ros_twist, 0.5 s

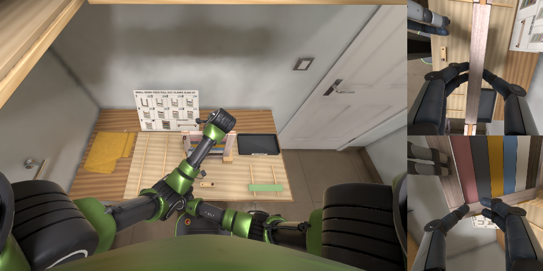R 437 60 289, 96 -10 -26, -25 7 -97, 20, tips 0 -19 145, 12 18 146, -12 18 146. L 512 -25 328, 0 20 -98, 100 -1 0, 17, tips 0 18 144, 12 -16 146, -12 -16 146. Base. Head 0 60. Camera 99 0 1042, 49 0 -87, 0 -100 0

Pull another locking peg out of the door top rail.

right_twist: {linear: {x: 0.035, y: 0.049, z: 0.043}, angular: {x: -0.31, y: -0.38, z: 0.16}}
right_gripper: {position: 0.020}
right_thumb: {thumb_x: 0.000, thumb_y: 0.000, thumb_z: 0.000}
right_index: {index_x: 0.000, index_y: 0.000, index_z: 0.000}
right_middle: {middle_x: 0.000, middle_y: 0.000, middle_z: 0.000}
left_twist: {linear: {x: 0.000, y: 0.001, z: 0.000}, angular: {x: 0.00, y: 0.00, z: 0.00}}
left_gripper: {position: 0.002}
left_thumb: {thumb_x: 0.000, thumb_y: 0.000, thumb_z: 0.000}
left_index: {index_x: 0.000, index_y: 0.000, index_z: 0.000}
left_middle: {middle_x: 0.000, middle_y: 0.000, middle_z: 0.000}
cmd_vel: {linear: {x: 0.000, y: 0.000}, angular: {z: 0.000}}
head: {pan: 0.00, tilt: 0.00}
